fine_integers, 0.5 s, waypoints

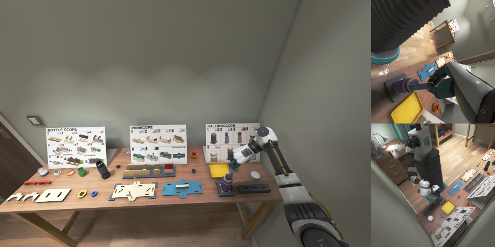R 470 -355 1017, 30 18 -94, -35 93 7, 0, tips 15 40 124, 23 54 126, 6 54 125, -10 43 56, -22 42 51. Base. Camera 80 -21 1573, 83 -15 -54, -18 -98 0
47038,-35462,101659,-4842,27620,1819,0,1514,4012,12396,2319,5353,12555,589,5397,12462,-993,4332,5567,-2197,4229,5077,0,0,0

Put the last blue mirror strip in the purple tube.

47125,-35365,95805,-5447,27569,1828,0,1799,6017,11584,2087,4256,12109,558,4584,12070,-1024,4271,5590,-2145,4188,5107,-1,-4,2
